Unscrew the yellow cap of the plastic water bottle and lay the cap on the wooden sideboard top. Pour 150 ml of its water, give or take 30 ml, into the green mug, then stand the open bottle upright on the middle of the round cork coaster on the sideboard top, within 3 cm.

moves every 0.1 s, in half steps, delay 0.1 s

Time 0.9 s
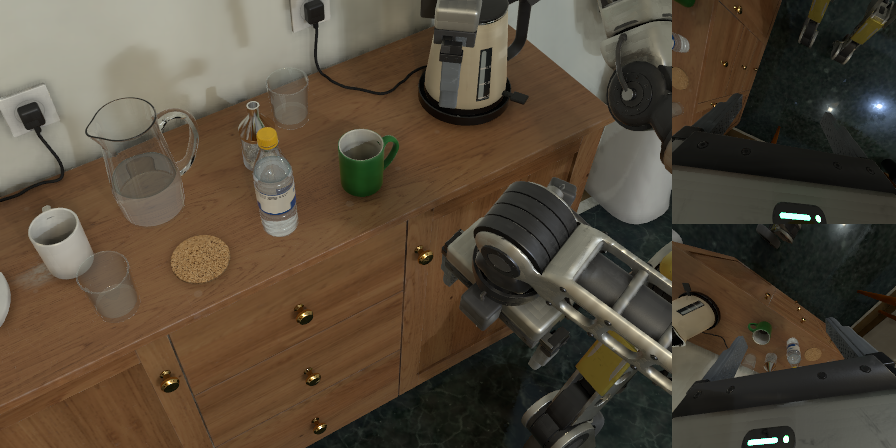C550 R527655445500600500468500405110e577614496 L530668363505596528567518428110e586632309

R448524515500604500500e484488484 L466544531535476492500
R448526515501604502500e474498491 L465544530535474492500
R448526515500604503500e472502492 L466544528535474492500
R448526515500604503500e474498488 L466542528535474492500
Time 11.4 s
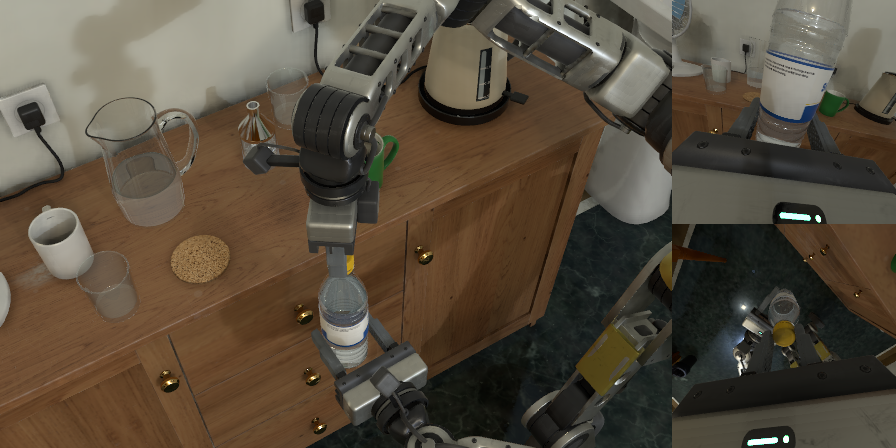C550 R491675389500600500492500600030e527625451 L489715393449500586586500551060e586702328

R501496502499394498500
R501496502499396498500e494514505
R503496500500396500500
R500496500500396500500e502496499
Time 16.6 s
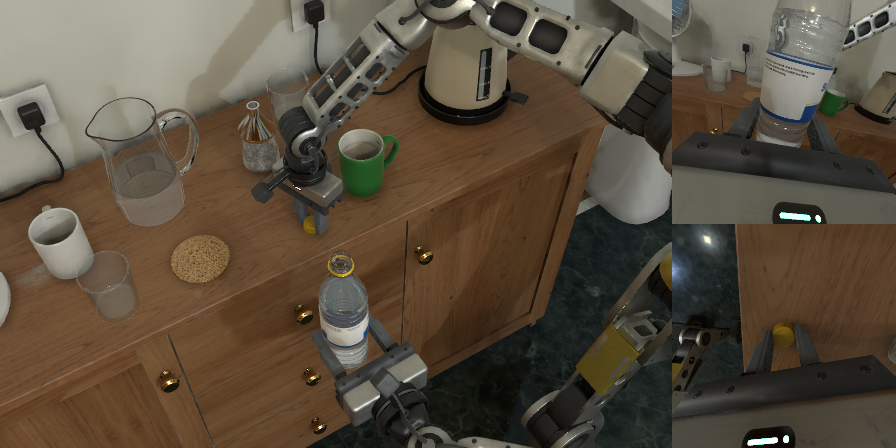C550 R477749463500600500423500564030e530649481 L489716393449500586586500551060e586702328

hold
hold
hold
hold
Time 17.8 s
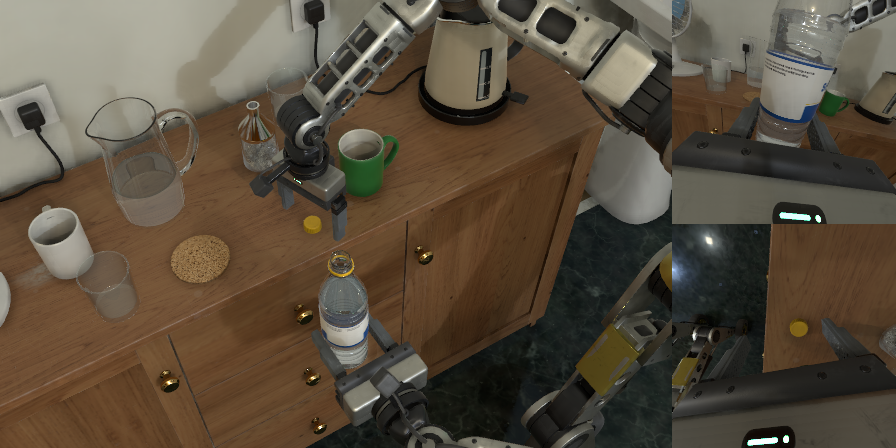C550 R479736453500600500423500564100e532641481 L489716393449500586586500551060e586702328

R517450418500500500500
R514460433
R510472453
R505486475
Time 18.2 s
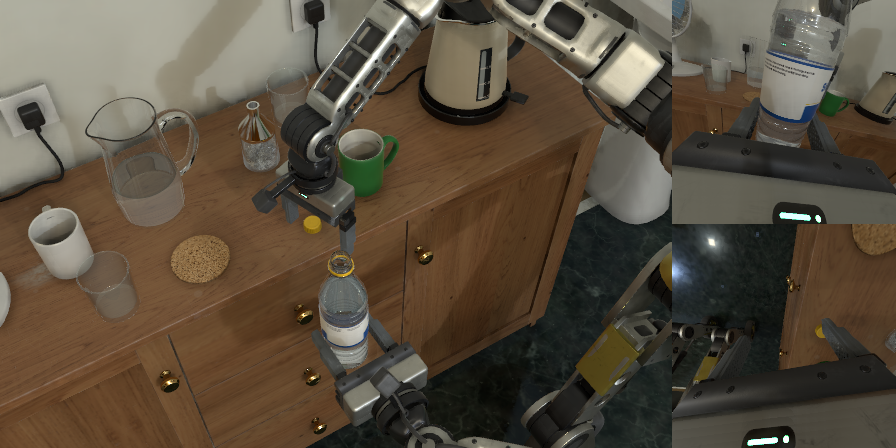C550 R482726437500600500423500564100e531633474 L489716393449500586586500551060e586702328

hold
R502500499
hold
hold
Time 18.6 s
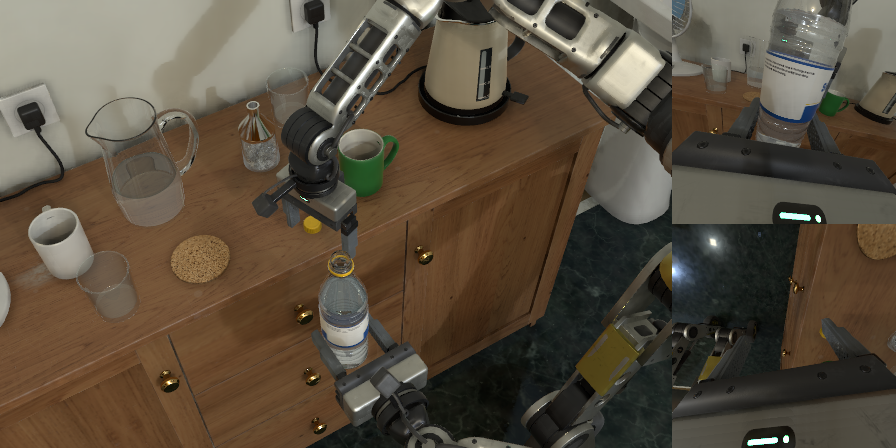C550 R482725435500600500423500564100e531632472 L489716393449500586586500551060e586702328

R500502500498498501500
R503508497494496502500
R506516492485494504500
R511524485478492505500e510516531
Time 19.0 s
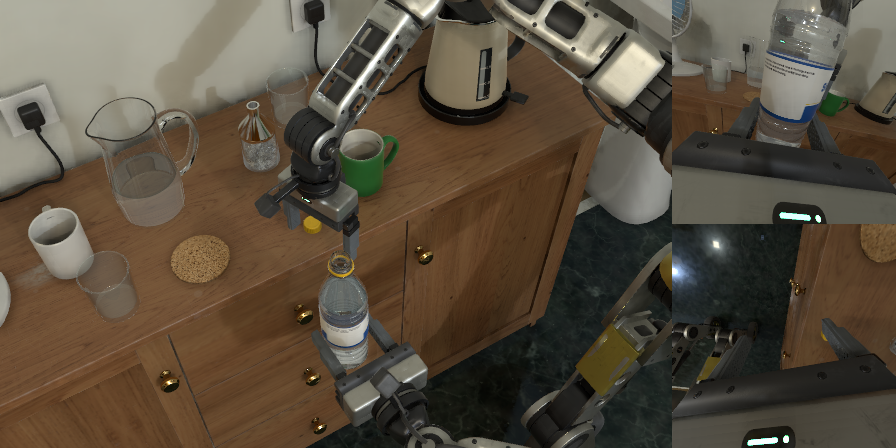C550 R483726435499600497422501563100e531632473 L489716393449500586586500551060e586702328

R518528477471488509500e514518535
R520528468465486514500e519526544
R525526458460486518500e523536552
R530520451454486520500e527542553
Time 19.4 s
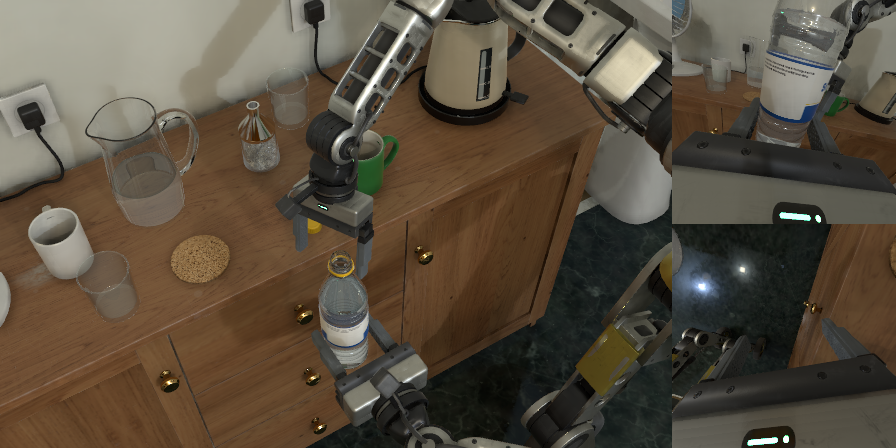C550 R486732429492596473416508554100e534637481 L489716393449500586586500551060e586702328

R532510442451488526500e532550557
R534498435449492530500e535554554
R534482432446498532500e539558553
R533466433446502535500e542566546
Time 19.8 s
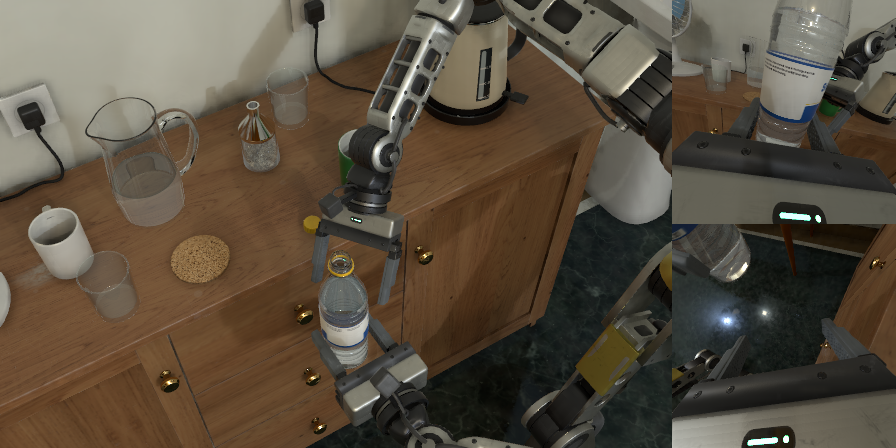C550 R493733415477576440411508544100e541647493 L489716393449500586586500551060e586702328

R528450440449508538500
R526440450453514537500
R523430459456518535500e541568530
R521428469459522529500e542568522
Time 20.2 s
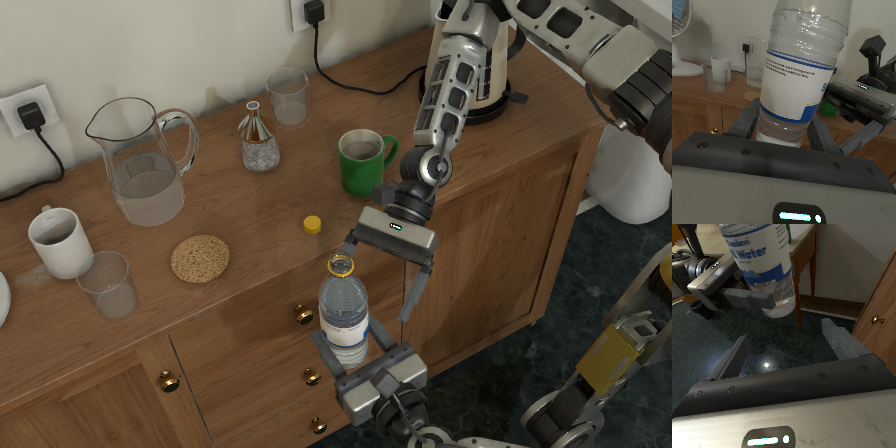C550 R499722403455540420413500549100e550660502 L489716393449500586586500551060e586702328

R517432486464524525500
R512436493470524523500
R510446499476522518500
R508456504482518513500
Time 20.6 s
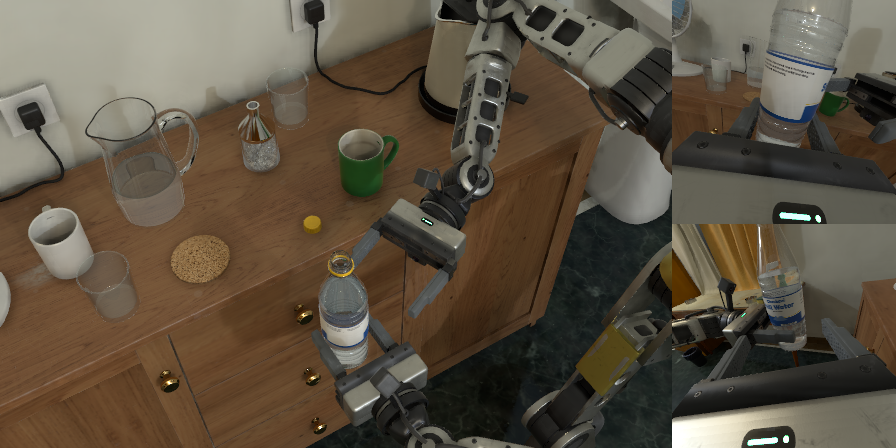C550 R503708400436510424424498565100e558673505 L489716393449500586586500551060e586702328

R507470505486514509500
R504484505493510504500
R501492502497504503500
hold
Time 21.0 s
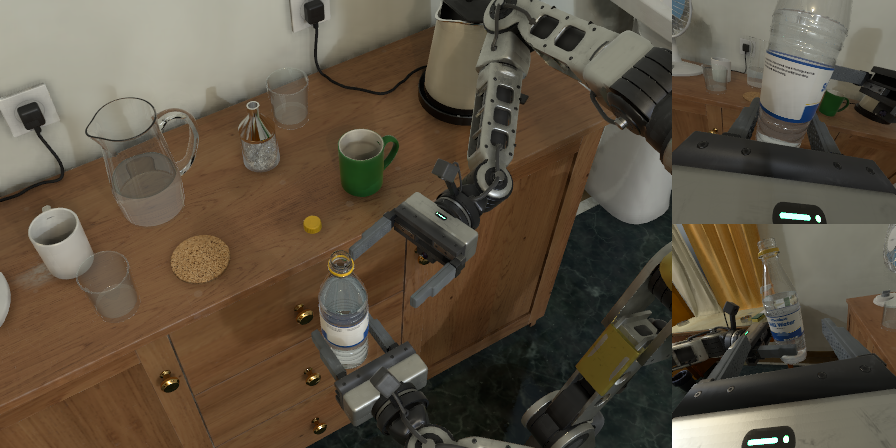C550 R504702401428500430430500572100e561679505 L489716393449500586586500551060e586702328

hold
R492500491
R482500481
R466500469
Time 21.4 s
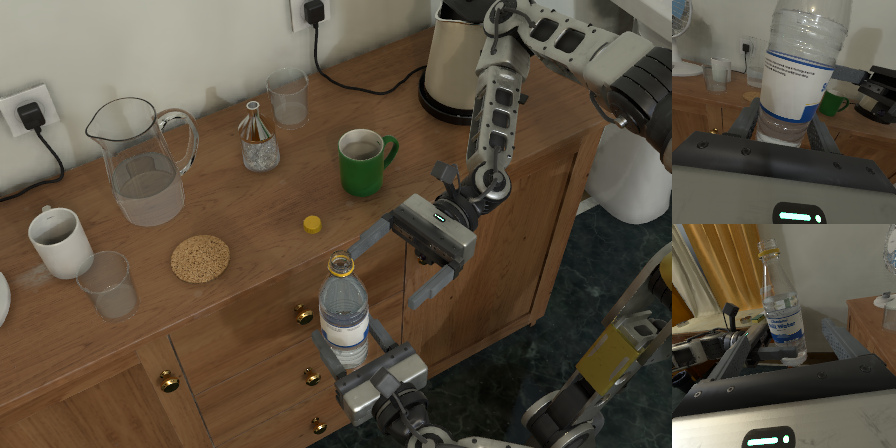C550 R502702399428500430430500572100e561681505 L489716393449500586586500551060e586702328

R455500456500500500494
R450500450
R454500452500500500494
R463498463
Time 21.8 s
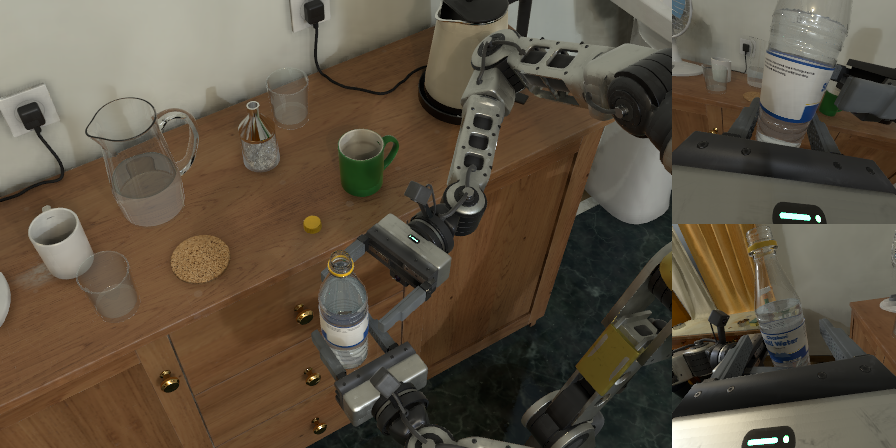C550 R492702390428499430430500572089e557693497 L489716393449500586586500551060e586702328

R477500475502500499496
R487502488
R495500497
hold
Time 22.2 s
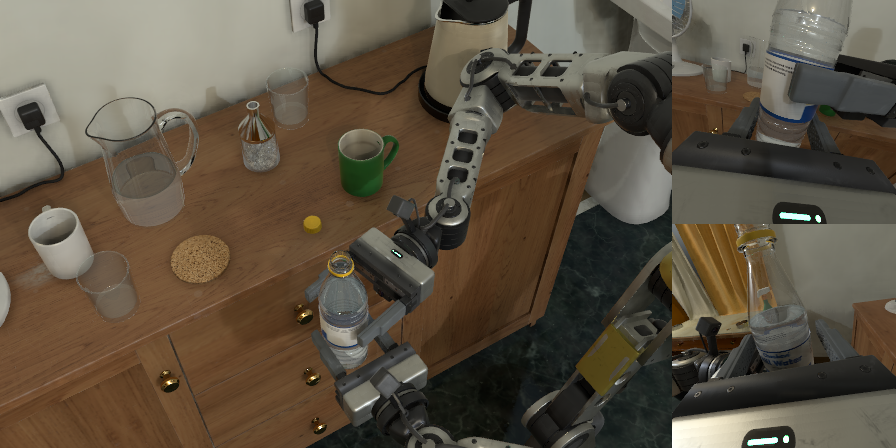C550 R488702385428500430430500572085e552697491 L489716393449500586586500551060e586702328

R500500500
R500500500500500500494
hold
R500498500500500500494
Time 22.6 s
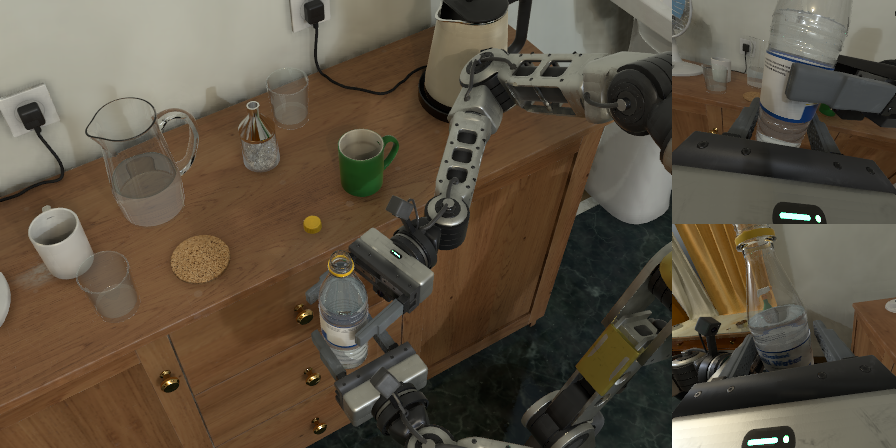C550 R488702385428500430430500572079e552697491 L489716393449500586586500551060e586702328

hold
R500500500500500500494
hold
R501500502500500500494
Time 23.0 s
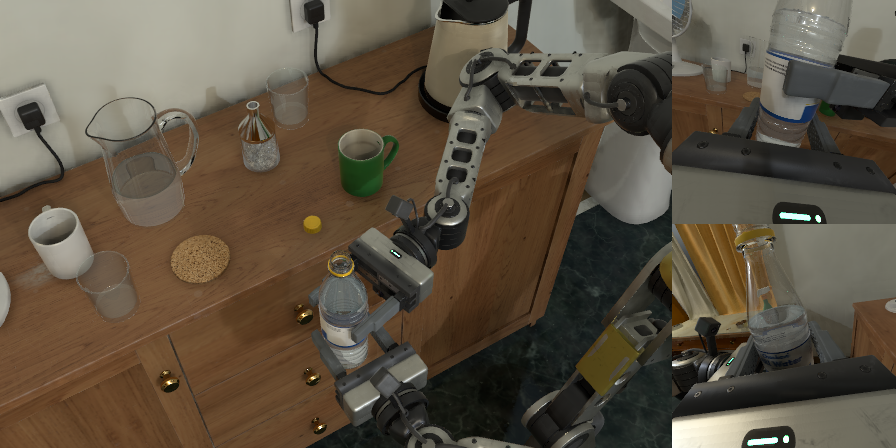C550 R487702385428500430430500572067e552697491 L489716393449500586586500551060e586702328

hold
R500500500500500500494
hold
R500500500500500500494 L500498500500500500504
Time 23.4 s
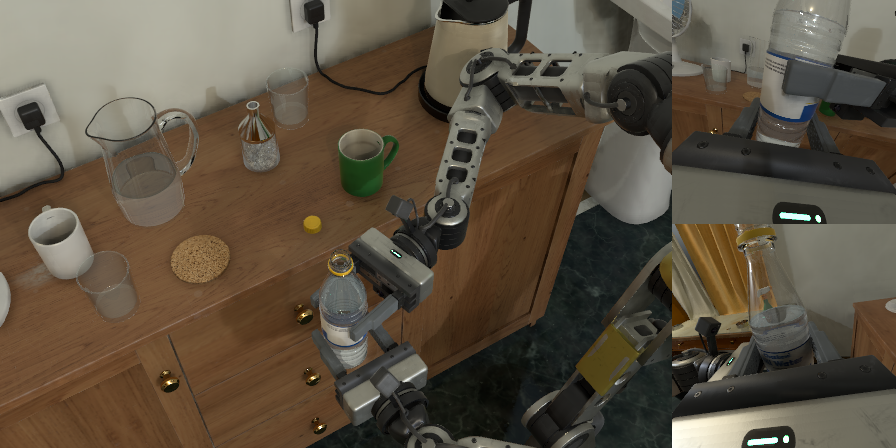C550 R488702385428500430430500572060e552697491 L489716393449500586586500551059e586702328

hold
hold
hold
hold
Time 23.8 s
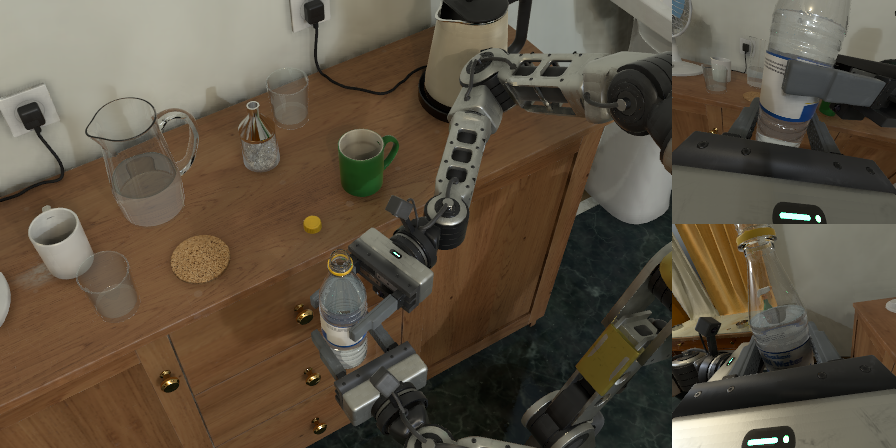C550 R488702385428500430430500572060e552697491 L489716393449500586586500551060e586702328

L502498499500500500540
L502498499500500500540
L500502497500500500532
L500502500
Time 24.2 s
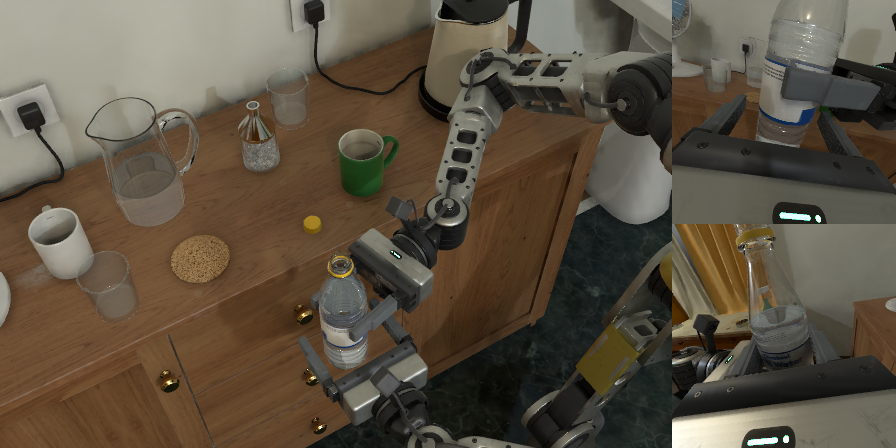C550 R488702385428501430430500572059e552697491 L489715393449500586586500551110e586702328

R502496499498500501494
hold
hold
hold
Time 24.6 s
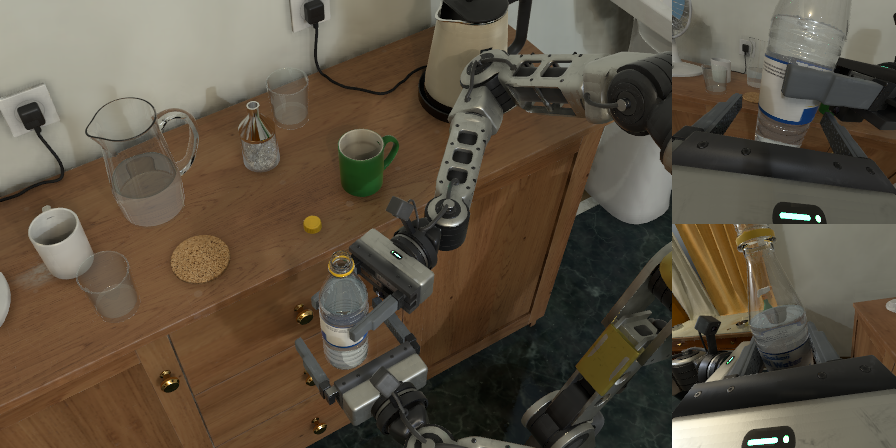C550 R488702385428500430430500572059e552698491 L489715393449500586586500551110e585702328

hold
hold
R493498514 L508500485
R486498527 L520500468
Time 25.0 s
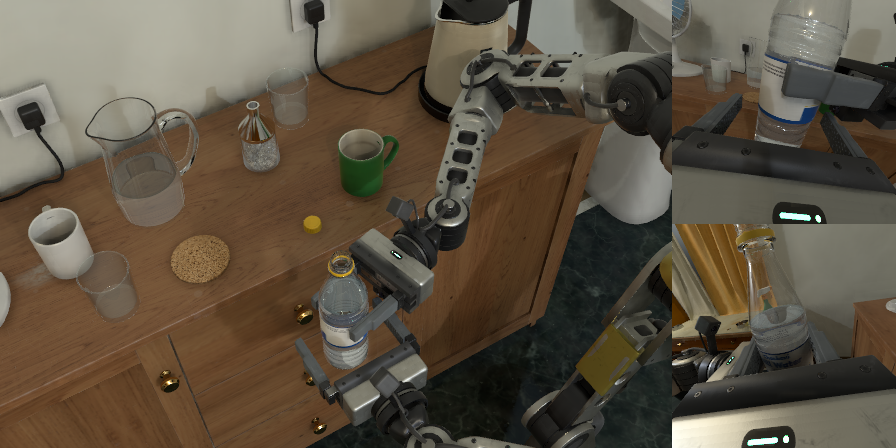C550 R488702385428500430430500572059e552698491 L489715393449500586586500551110e586702328

R482500547500506500500 L535500445
R480504564497514500500 L544500429
R488508576493524498500 L546500424
R496512582490532498500 L541498437
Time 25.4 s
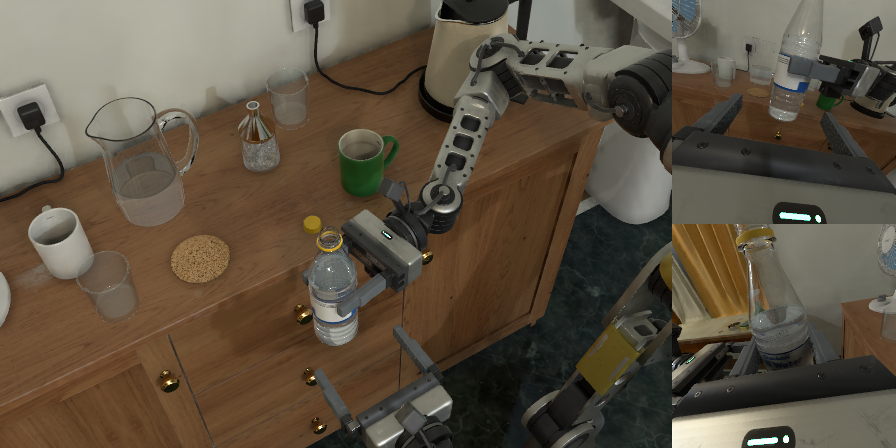C550 R484703397424499435435502576059e556694496 L496716380448500586586500552110e593705316

R498514585490536498500 L528500458
R500516587490536498500 L513500478
R503516587487536498500
R505516587487538498500 L502498499
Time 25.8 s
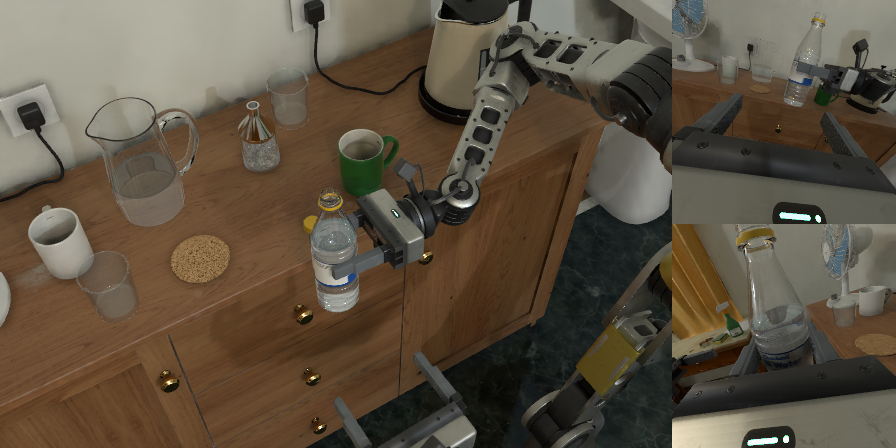C550 R484707416410498457457509590059e565693501 L501716372449500586586500551110e599707308

R504516588490538498500
R504516588490538498500
R504516588490538498500 L500500500
R507518589489538496500
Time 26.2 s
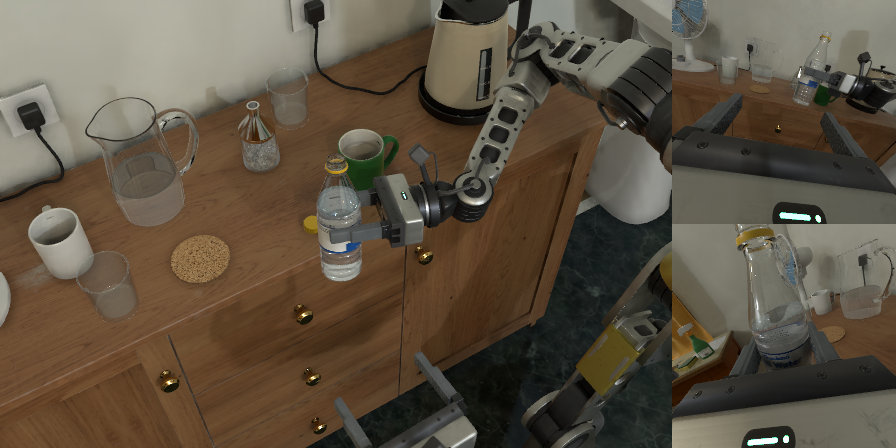C550 R485711435401497484484517597059e574695504 L501715372449500586586500551110e599707307

R508518587489536496500
R509518582487534498500
R506516566482528500500
R503512547477520501500
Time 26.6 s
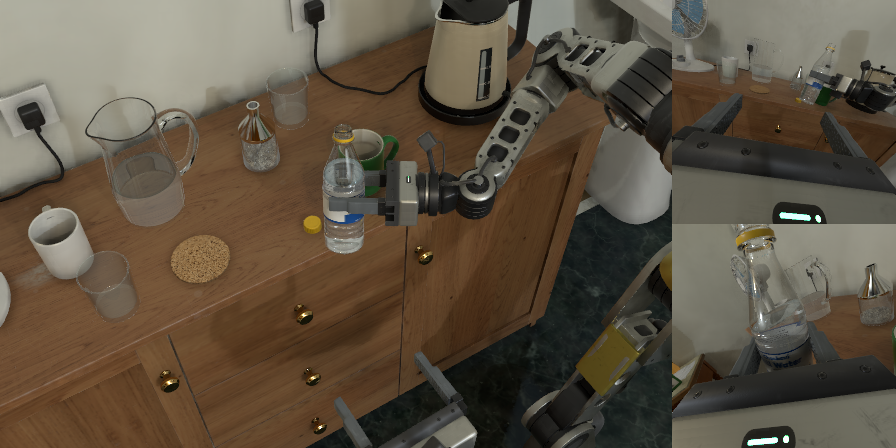C550 R487715453400499509509526596059e583698504 L501715372449500586586500551110e599707308

R502508524470512502500
R502506509464504504500
R501506502464500507500
R500506500464500507500
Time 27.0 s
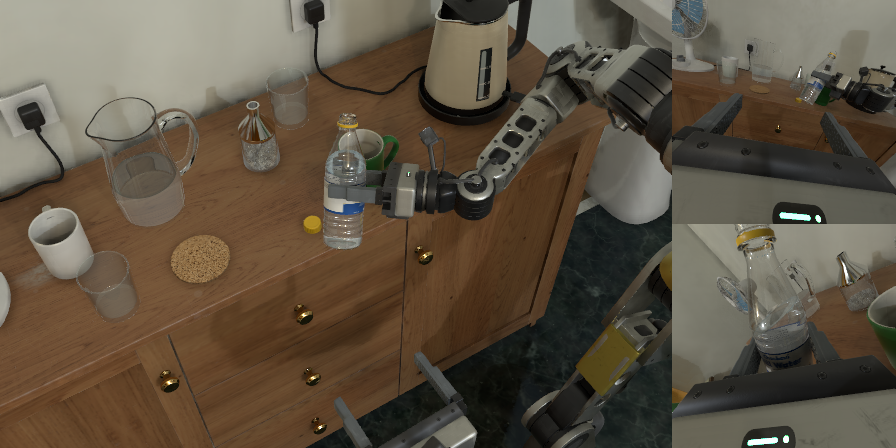C550 R487717458401500516515548586059e589703501 L501715372449500586586500551110e599707308

R502504499463500505500
R502504499465500506500
R502504499470500505500
R500504500477500504500
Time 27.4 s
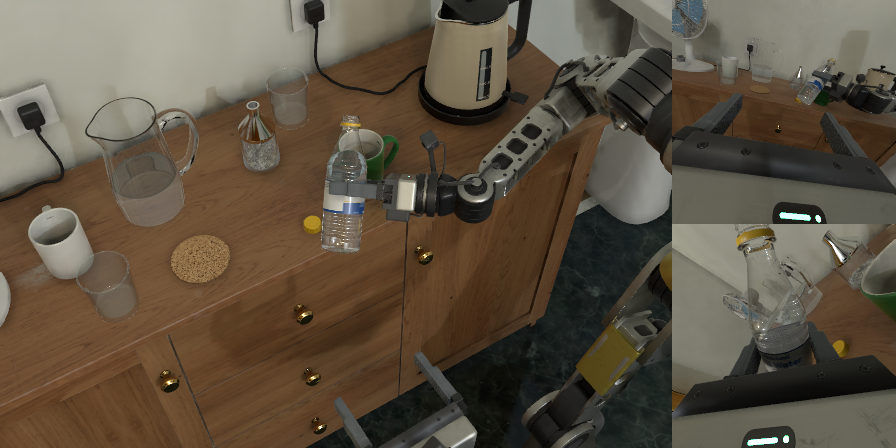C550 R487719457401500517512572569059e593708497 L501715372449500586586500551110e599707308

R500500500484500503500
hold
hold
hold
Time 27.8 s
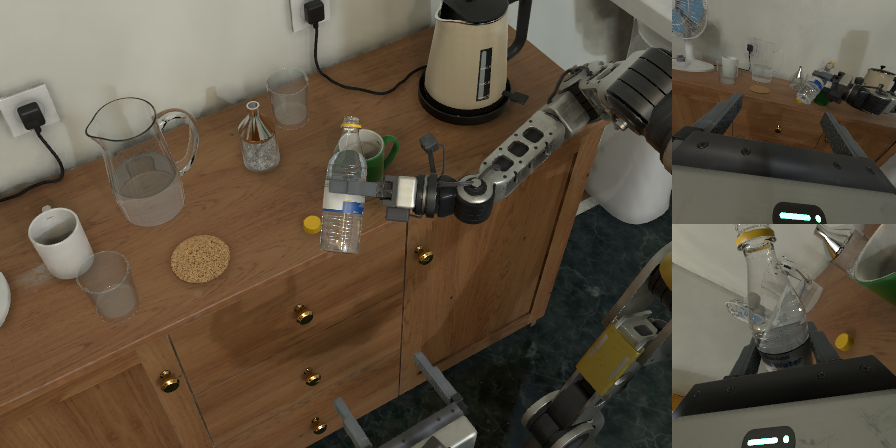C550 R487719458401500517511576564059e594709496 L501715372449500586586500551110e599707308

hold
hold
hold
hold
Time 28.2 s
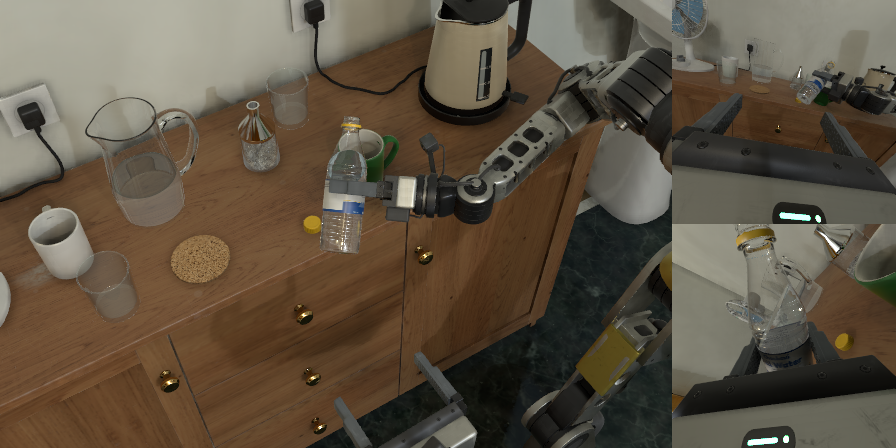C550 R487719457401500517511576564059e594709496 L501715372449500586586500551110e599707308

R502496499493500501500
R502496499487500503500e502502499
R500498500477500504500
R500500500470500505500
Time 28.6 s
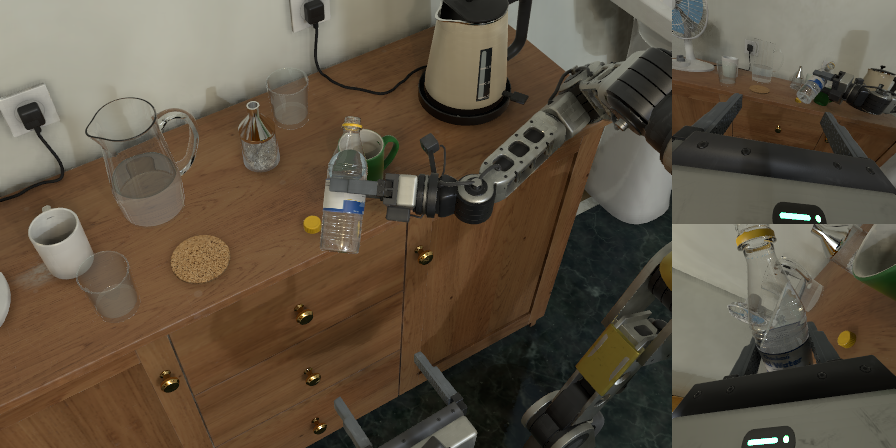C550 R487719457401500517510581558059e595709496 L501716372449500586586500551110e599707308

R500498500467500507500
R500496500467500507500
R501498502470500505500
R502500499474500503500
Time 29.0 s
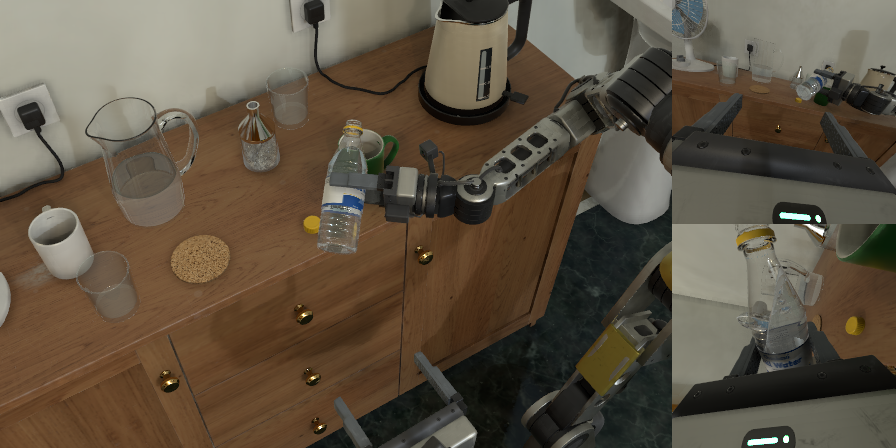C550 R487718457401500517506593537059e597712493 L501715372449500586586500551110e599707307

R500498500479500502500
R500498500481500503500
R500498500483500504500
R500498500483500504500
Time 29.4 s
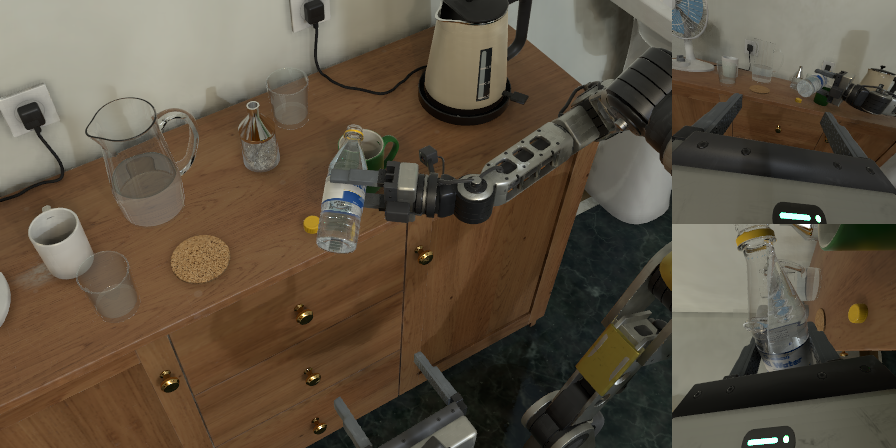C550 R487719457401500517504598522059e600714491 L501715372449500586586500551110e599707307

R500498500486500502500
R502498499488500502500
R502496499491500502500
hold
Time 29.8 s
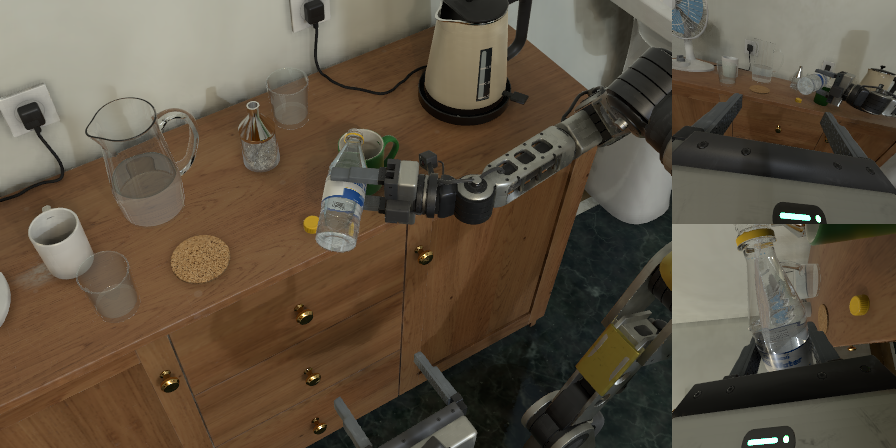C550 R487719457401500517502599512059e601716489 L501715372449500586586500551110e599707307

R500498500
R500498500498500501500
hold
R500498500497500500500
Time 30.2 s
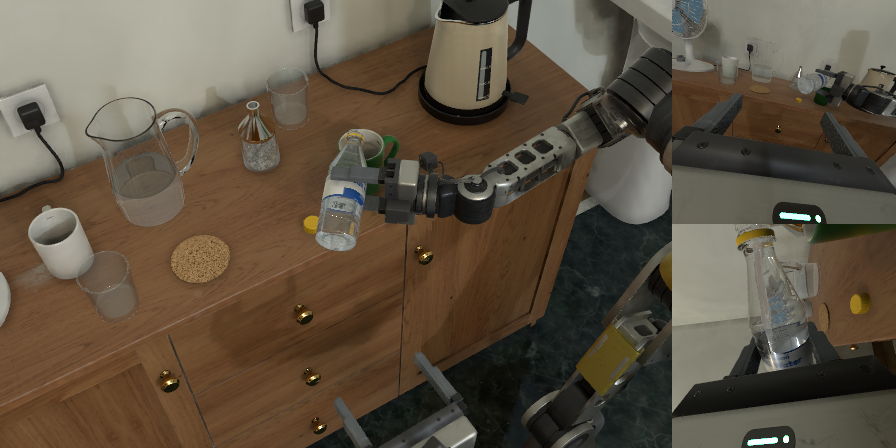C550 R487718457401500517502599510059e601716489 L501715372449500586586500551110e599707307

R500500500497500500500
hold
R500498500497500503500
R500498500496500501500
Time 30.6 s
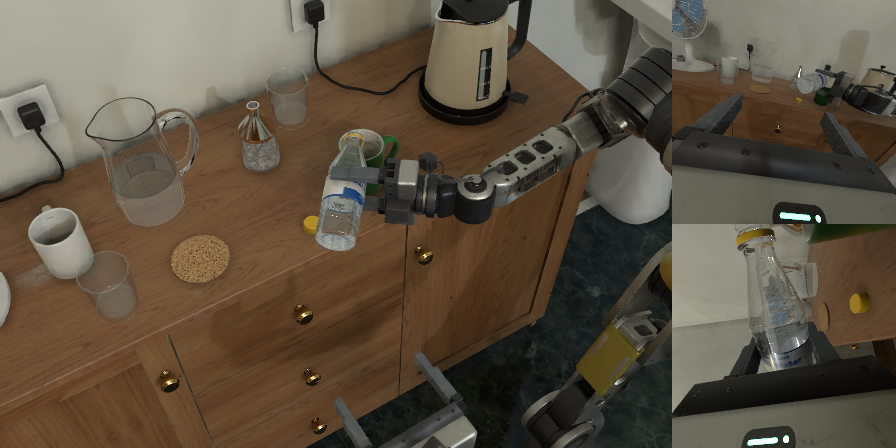C550 R487719457401500517501600508059e601716488 L501715372449500586586500551110e599707307

hold
hold
R502498499498500501500
hold
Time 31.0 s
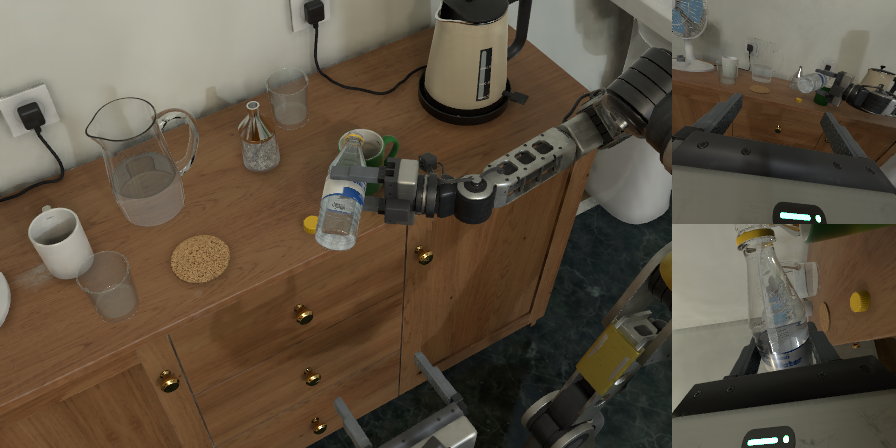C550 R487719457401500517501600507059e601716488 L501715372449500586586500551110e599707307

R500498500497500500500
R500498500497500500500
hold
R500498500497500503500
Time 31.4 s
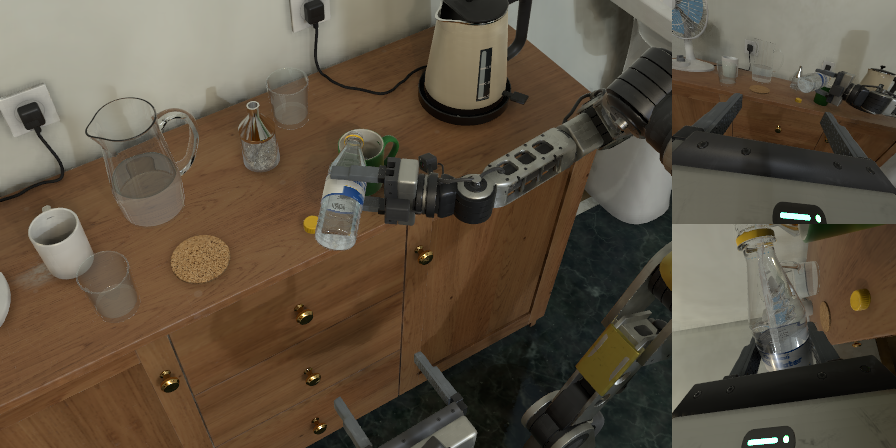C550 R487718457401500517501600506059e601716488 L501715372449500586586500551110e599707307

Re500498503
R501500502497500500500
hold
R500498500498500501500
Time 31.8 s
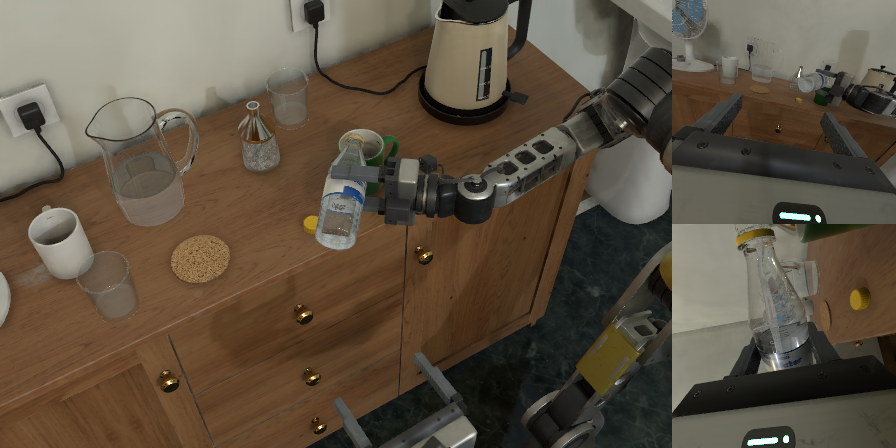C550 R487719458401500517501600504059e602716488 L501715372449500586586500551110e599707307

R500498500498500501500
R500498500497500500500
R502498499497500500500
hold
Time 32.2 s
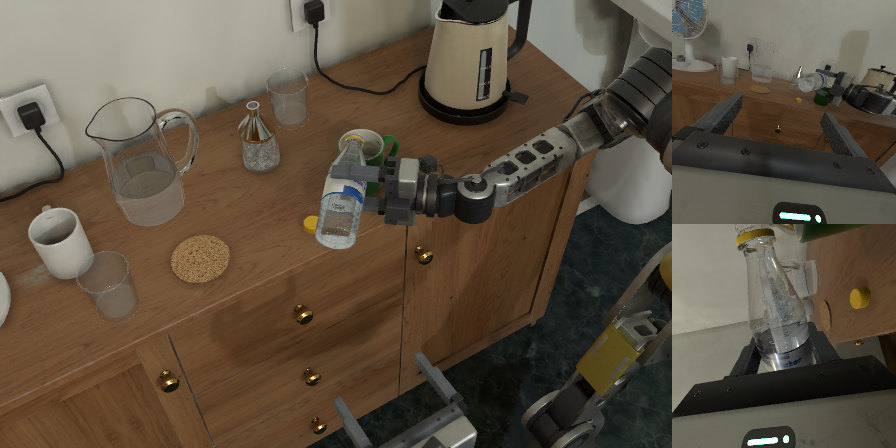C550 R487719457401500517501600503059e602716488 L501715372449500586586500551110e599707308

R500500500497500503500
hold
R500498500497500500500
hold
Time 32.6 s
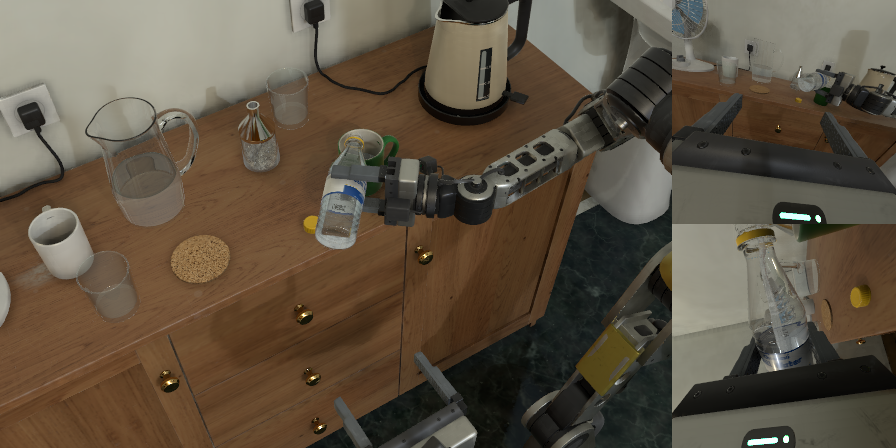C550 R487719457401500516500600501059e602717488 L501715372449500586586500551110e599707308

hold
hold
R500500500503500500500
R500500500510500499500
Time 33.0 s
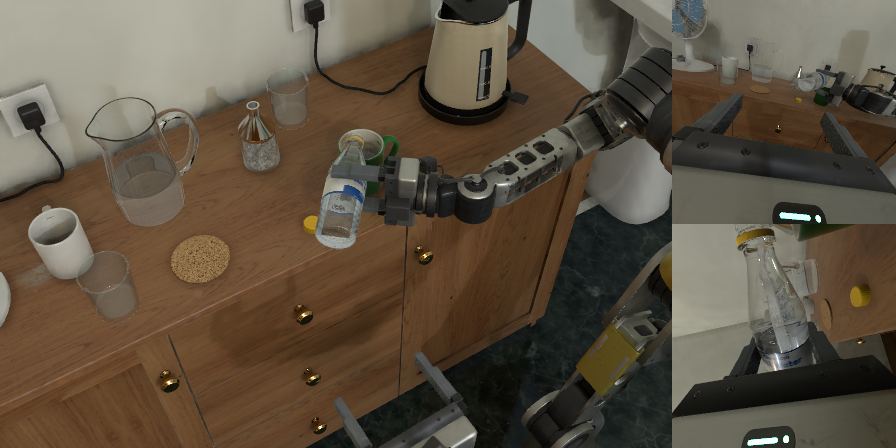C550 R487718457401500516500600501059e602717488 L501715372449500586586500551110e599707308

R500498500519500497500
R500498500527500495500
R500498500532500494500
R500500500533500496500
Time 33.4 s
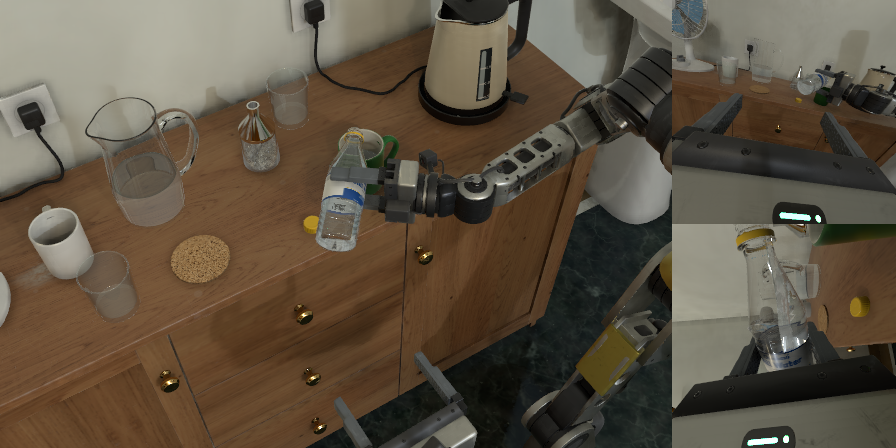C550 R487719458401500517503598517059e600715490 L501715372449500586586500551110e599707308

R502498499533500496500
R500498500535500494500
R493498498535500494500
R485498497536500496500
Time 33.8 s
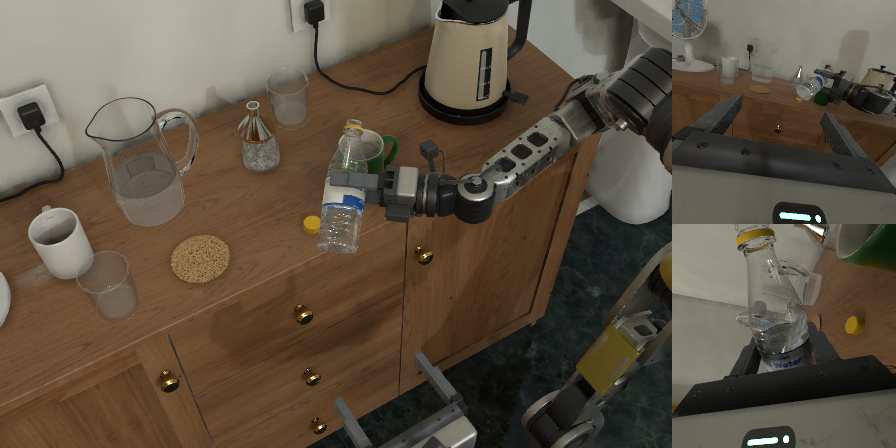C550 R487718457401500517508590543059e598712493 L502715372449500586586500551110e599707308

R472494495536498496500
R461492494536496496500
R453492490535496494500e438482513
R447490490535496494500
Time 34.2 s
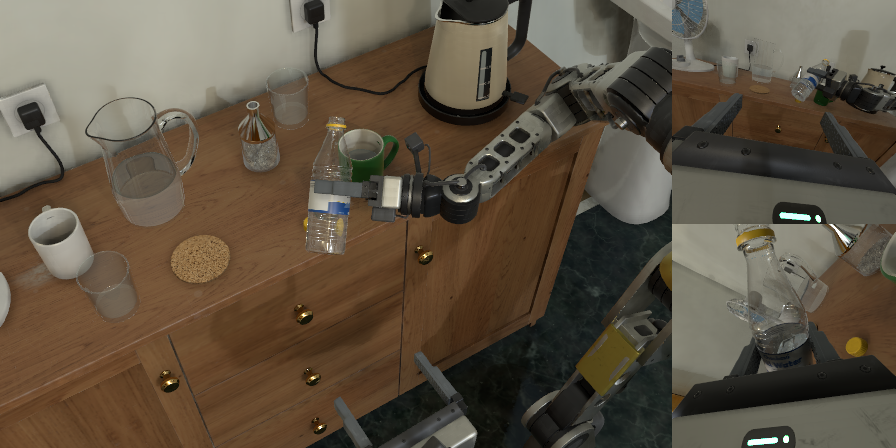C550 R480718456401500515510574566059e589710496 L501715372449500586586500551110e599707308

R439492486536496496500
R430492486536496496500
R419492485536496496500
R409494482536494496500
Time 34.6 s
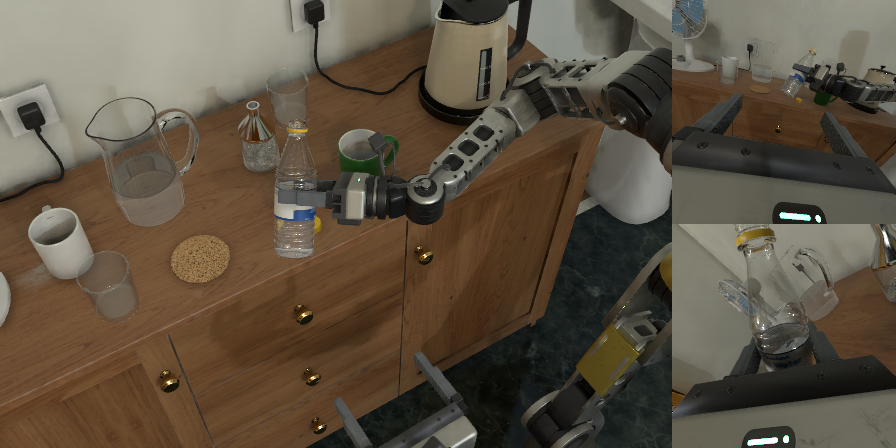C550 R465716453401500512510553584059e574706496 L501715372449500586586500551110e599707307

R405496481537494497500
R404494482537494497500
R404494482534494497500
R406496482534494497500
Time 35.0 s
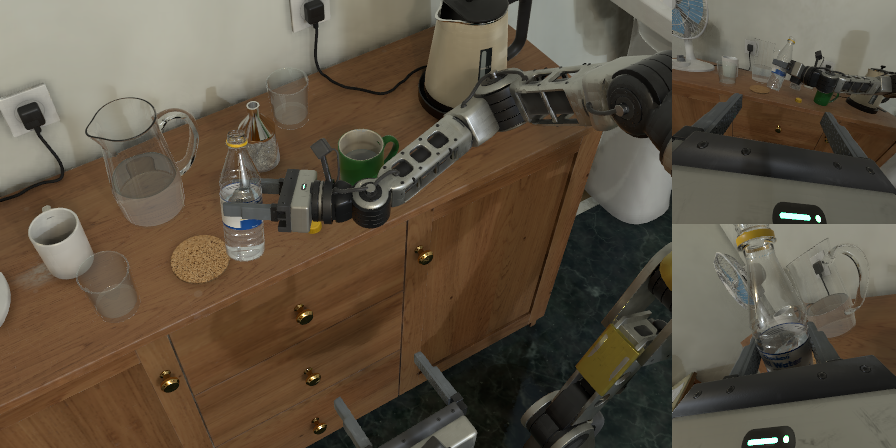C550 R444715450400499508508526596059e558705489 L501715372449500586586500551110e599707307

R414498481533494496500
R425496482529494497500
R449498486519496497500
R472500492512498498500
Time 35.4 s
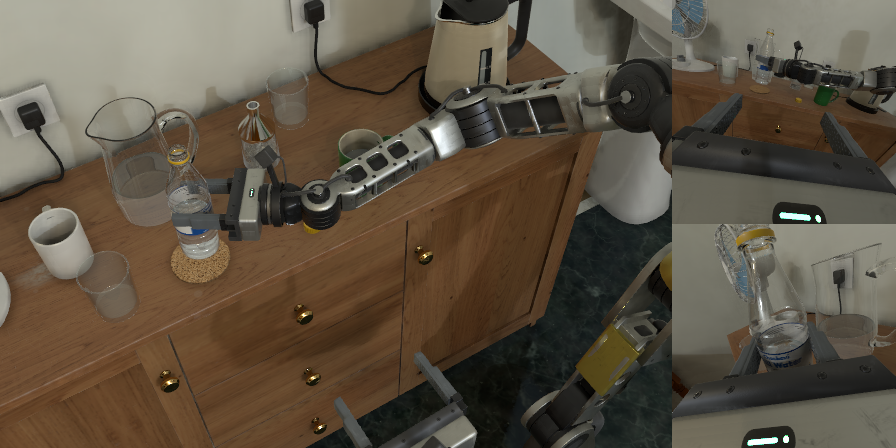C550 R426714447400500505505503600059e545704479 L501715372449500586586500551110e599707307

R489500493
hold
hold
hold
